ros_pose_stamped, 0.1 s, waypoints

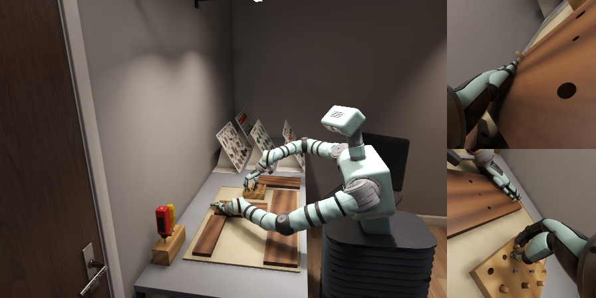R 573 -232 59, 0 0 -100, 97 26 0, 16, tips 12 25 104, 20 54 106, 6 54 105. L 705 -53 -26, 28 -23 -93, -72 60 -36, 24, tips 47 -88 61, 22 -120 81, 3 -129 86. Base. Camera 349 1390 821, 21 -93 -31, -98 -21 -4
right_pose: {position: {x: 0.5726, y: -0.2315, z: 0.0585}, orientation: {x: 0.610, y: 0.793, z: 0.001, w: 0.001}}
right_gripper: {position: 0.0163}
right_thumb: {thumb_x: 0.0125, thumb_y: 0.0251, thumb_z: 0.1044}
right_index: {index_x: 0.0198, index_y: 0.0540, index_z: 0.1055}
right_middle: {middle_x: 0.0055, middle_y: 0.0539, middle_z: 0.1051}
left_pose: {position: {x: 0.7051, y: -0.0527, z: -0.0265}, orientation: {x: -0.418, y: 0.890, z: -0.165, w: 0.078}}
left_gripper: {position: 0.0239}
left_thumb: {thumb_x: 0.0467, thumb_y: -0.0880, thumb_z: 0.0611}
left_index: {index_x: 0.0221, index_y: -0.1201, index_z: 0.0810}
left_middle: {middle_x: 0.0033, middle_y: -0.1288, middle_z: 0.0861}
base: {forward: 0.0000, left: 0.0000, turn_left: 0.000}

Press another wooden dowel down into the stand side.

right_pose: {position: {x: 0.5741, y: -0.2319, z: 0.0570}, orientation: {x: 0.606, y: 0.795, z: 0.000, w: 0.001}}
right_gripper: {position: 0.0158}
right_index: {index_x: 0.0206, index_y: 0.0546, index_z: 0.1055}
right_middle: {middle_x: 0.0055, middle_y: 0.0538, middle_z: 0.1051}
left_pose: {position: {x: 0.7055, y: -0.0525, z: -0.0402}, orientation: {x: -0.415, y: 0.892, z: -0.165, w: 0.079}}
left_gripper: {position: 0.0247}
left_thumb: {thumb_x: 0.0462, thumb_y: -0.0870, thumb_z: 0.0623}
left_middle: {middle_x: 0.0033, middle_y: -0.1285, middle_z: 0.0862}
base: {forward: 0.0000, left: 0.0001, turn_left: 0.000}
